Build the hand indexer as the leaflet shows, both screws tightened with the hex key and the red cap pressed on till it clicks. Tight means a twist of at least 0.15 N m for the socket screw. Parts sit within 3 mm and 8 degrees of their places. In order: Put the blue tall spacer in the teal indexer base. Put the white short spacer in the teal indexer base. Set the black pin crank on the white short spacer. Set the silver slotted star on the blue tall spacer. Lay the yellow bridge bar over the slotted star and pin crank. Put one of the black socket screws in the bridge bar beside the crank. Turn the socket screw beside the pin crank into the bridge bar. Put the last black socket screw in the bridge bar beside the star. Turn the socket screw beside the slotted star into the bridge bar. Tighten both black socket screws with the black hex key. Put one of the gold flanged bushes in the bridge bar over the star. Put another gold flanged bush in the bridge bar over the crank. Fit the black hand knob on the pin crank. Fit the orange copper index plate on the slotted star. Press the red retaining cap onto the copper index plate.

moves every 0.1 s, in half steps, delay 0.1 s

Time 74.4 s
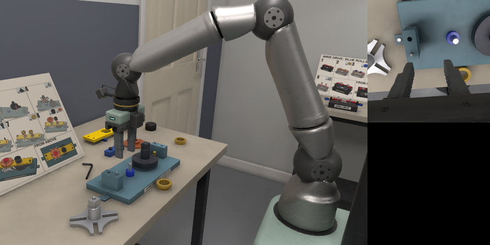C519 R466598447500600500546500589043e549502441

R475506424
R475506424500500500503
R475508424
R476510426
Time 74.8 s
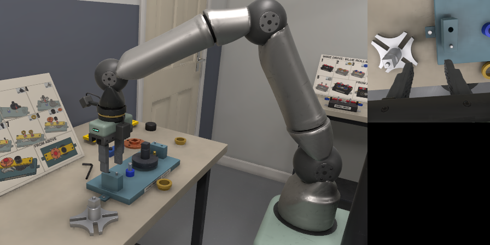C519 R461599430500600500545500589046e544505436

R479508435
R484506447
R488502461
R491500473
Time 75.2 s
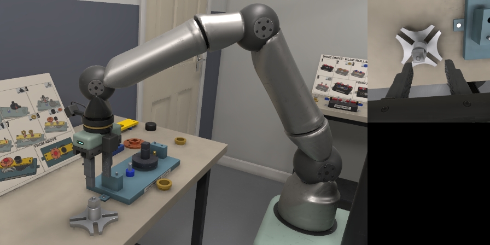C519 R457601418500600500546500589046e539508431

R494500487
hold
R500500500
hold
R500502500500500500497
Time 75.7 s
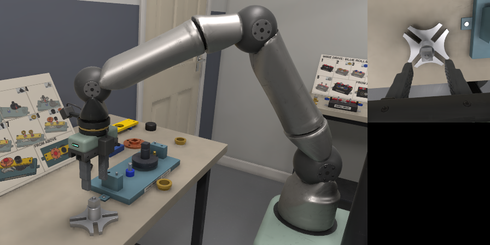C519 R455601414500600500545500589046e538509429

R500508500500500500497
R499516498
R496526498500498500497
R495532496500498500494
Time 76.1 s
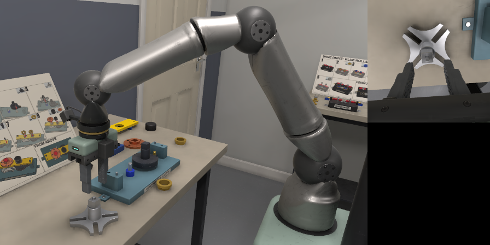C519 R455603414500600500545500589040e537509429

R499534498
R502532499
R503530501
R500526500500500500497
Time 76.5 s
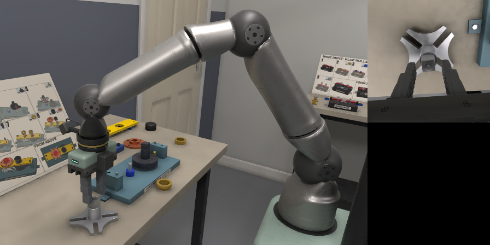C519 R455610414500600500545500589037e534511429

R498520501
R498514501
R500508500
hold
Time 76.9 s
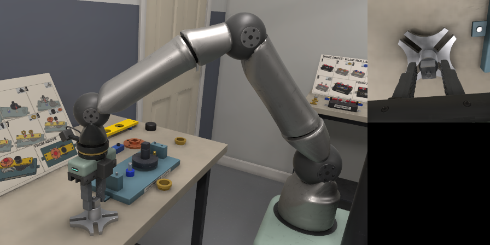C519 R455615414500600500545500589034e533513429

hold
hold
R500500500500500500466
hold
hold
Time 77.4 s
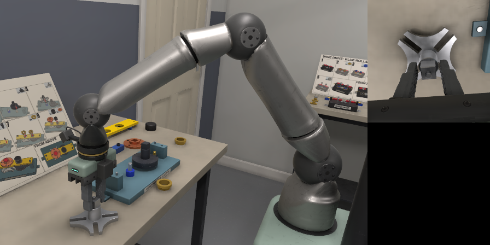C519 R455615414500600500545500589019e532513429

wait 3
R500488500
R500474500
R500458500
R500444500
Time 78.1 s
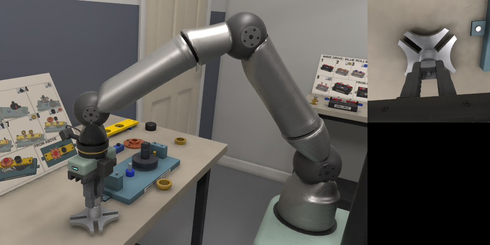C519 R455613414500600500545500589020e533512429

R500430500
R504426502
R506438513
R507454526
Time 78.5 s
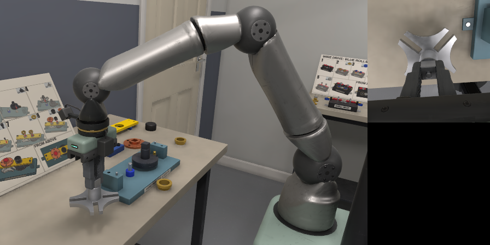C519 R455601414500600500545500589020e538508429

R506458534
R508458537
R515474556
R520490579
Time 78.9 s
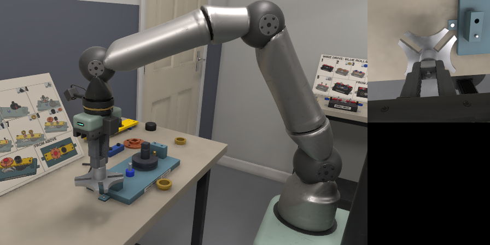C519 R457590420500600500545500589020e543505432

R523496589
R522496587500502500500
R523498584
R523498584
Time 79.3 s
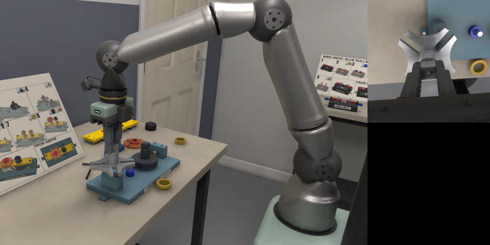C519 R462589439500600500545500589020e548503438

R525496583
R524498582
R518508564
R513520544
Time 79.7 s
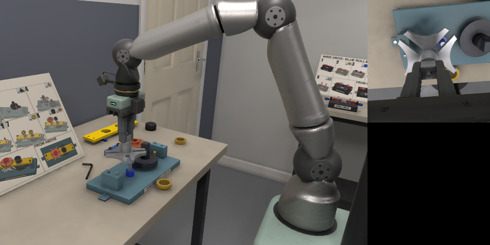C519 R467590458500600500545500589020e551501443

R508530521
R501532506
R499520498
hold
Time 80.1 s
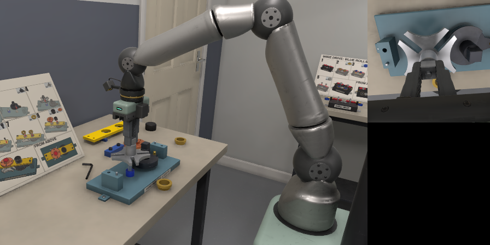C519 R468596464500600500545500589020e550502445

hold
hold
R502502499
R501508497
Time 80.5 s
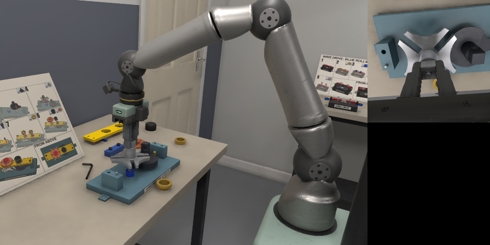C519 R468597463500600500545500589020e549502445

R501506497
hold
hold
R500496500
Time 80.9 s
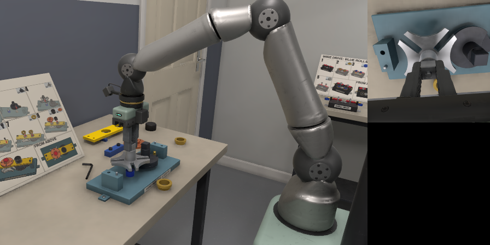C519 R469599463500600500545500589020e549503445

hold
R500502500
R500506500
R500508500
R500508500
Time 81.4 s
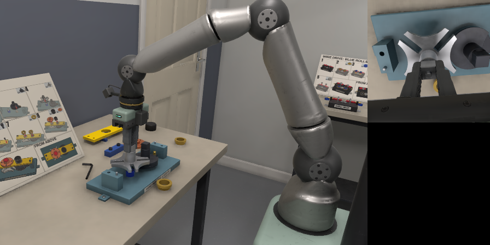C519 R468601463500600500545500589020e548503445

R502508499
R502508499
R502504499
R502502499
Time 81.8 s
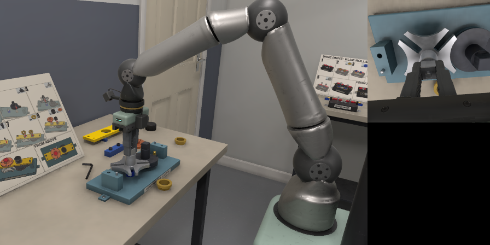C519 R469603463500600500545500589020e548503445

hold
R502500499
R502500499
R502500499
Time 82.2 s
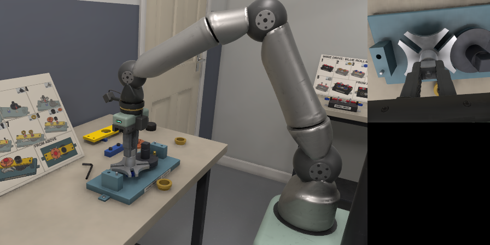C519 R469604463500600500545500589020e547504445

hold
R502498499
R500500500
hold
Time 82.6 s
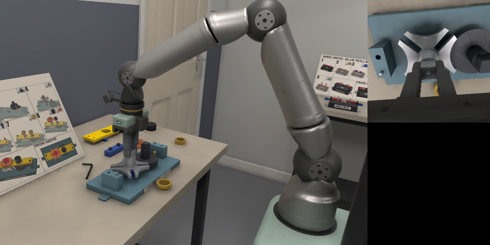C519 R469605463500600500545500589020e547504445

R502498499
R502498499
R502500499
R500500500
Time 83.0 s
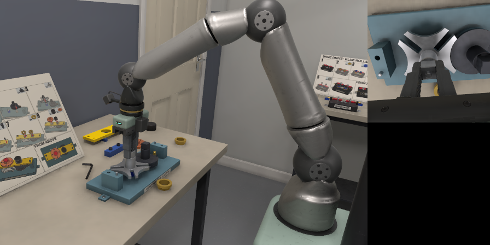C519 R469605463500600500545500589020e547504445

hold
R500498500
R500500500
hold
R500502500
R500504500
hold
R500496500
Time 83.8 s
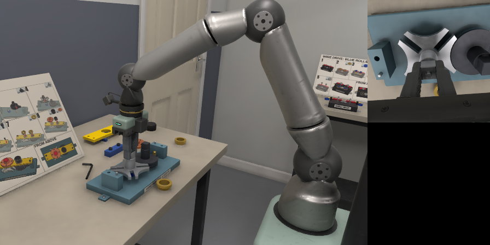C519 R468606463500600500545500589020e546504446

hold
hold
hold
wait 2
R500500500500500500520
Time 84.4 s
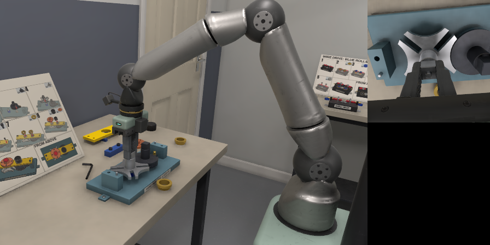C519 R468606463500600500545500589020e546504446

hold
hold
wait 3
R502498499
R502488499e500488500
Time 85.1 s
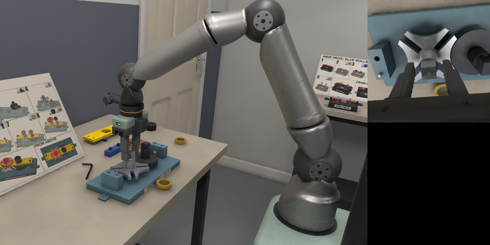C519 R468606463500600500545500589040e546504446

R500474500e500472500
R498460501e500460500
R500450500e504456500
R500450500e504456500
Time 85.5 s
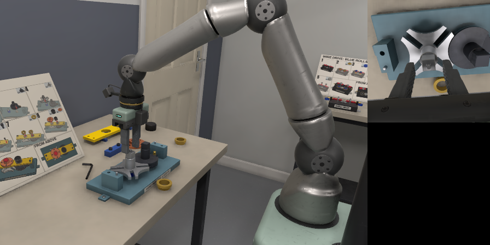C519 R468600463500600500545500589040e546499445

R500456500e502458499
R500460500e500460500
R500462500e500460500
R500470500e496462500
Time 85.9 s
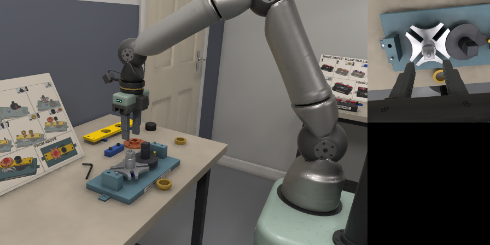C519 R469588463500600500545500589040e547489445

Re494476501
hold
hold
hold
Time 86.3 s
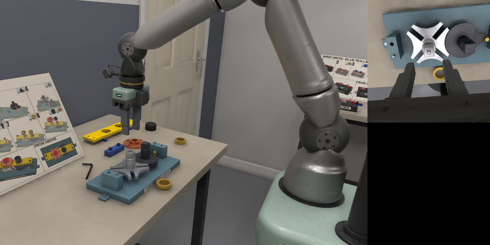C519 R469586463500600500545500589040e546484446

hold
R497500511498506501500
R496502521499512503504
R494504532499516503500
R491506538499522503503
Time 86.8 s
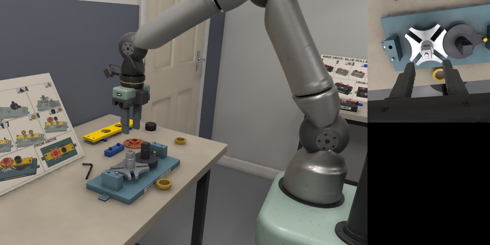C519 R468586465499600500549501587043e546484446

R484508552499528503500
R482508563499532505504
R482506567499534505500
R484506566500534504503
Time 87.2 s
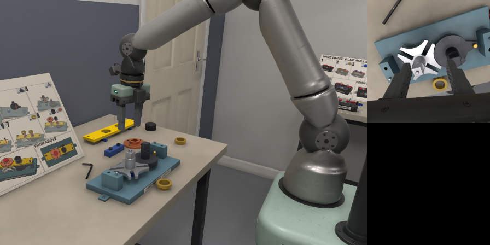C519 R465588476496600499566503575050e543487450

R483506564500532504500
R483506564500534507503
R483508564500534507500
R483508564499534505503
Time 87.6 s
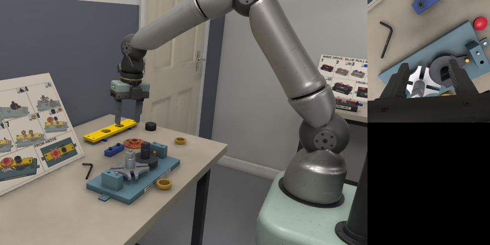C519 R462589489493600500581506558056e539490455

R483508564499534505500
R484508563499534505504
R483508561500532504500
R479510562500532504503
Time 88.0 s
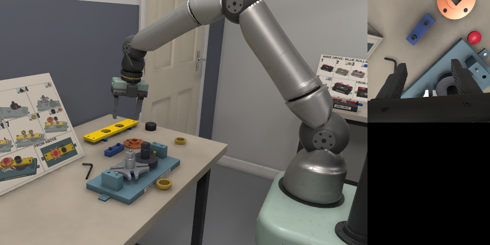C519 R458591505489599502594510531063e534496460

R481508565499534505500
R483506564500534507503
R486508565501534506500
R486510565499534505503
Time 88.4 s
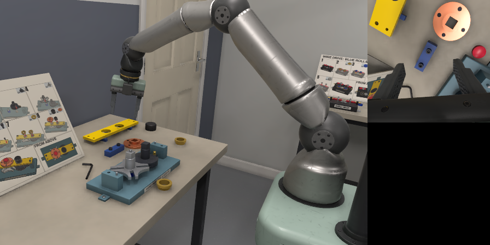C519 R454593518486599504599513509069e529502466

R485510568499534505500
R482510567499534505504
R482510567500532504500
R481514565500532504500
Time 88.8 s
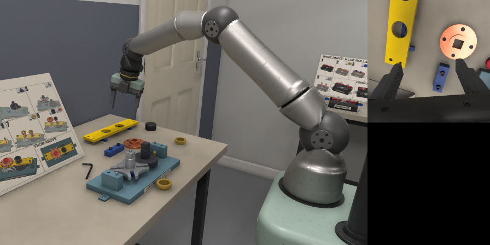C519 R450595534484598507596518480076e525511473

R474530558499528505500
R468548552498522504500
R468548543497518502500
R472538535499514503500
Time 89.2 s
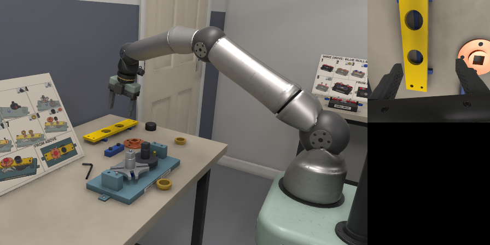C519 R445602547483598510589520459076e519526481

R479528527499510503500
R485520518498506501500
R492510510
R497504502501502502500
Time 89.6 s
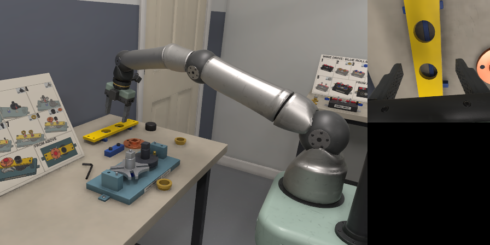C519 R440608553483598510585520452076e517542488

R500500500
hold
hold
hold
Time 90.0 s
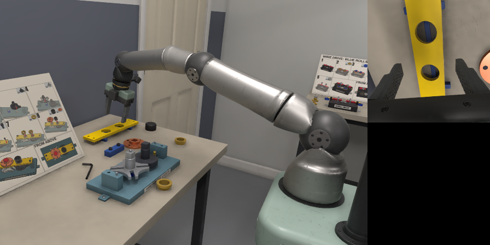C519 R440609554482598510585520451076e517542488

R500506500
R498514501500500500496
R497522502
R495526503499498498500
R495526503
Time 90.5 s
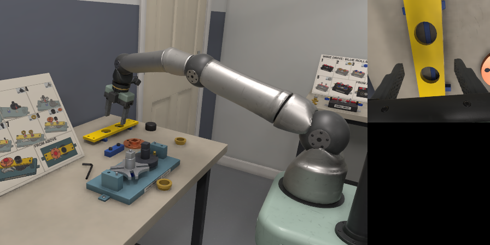C519 R439611554482598510585520451072e516544488

R495528503500500500497
R497522502
R498516501
R498508501
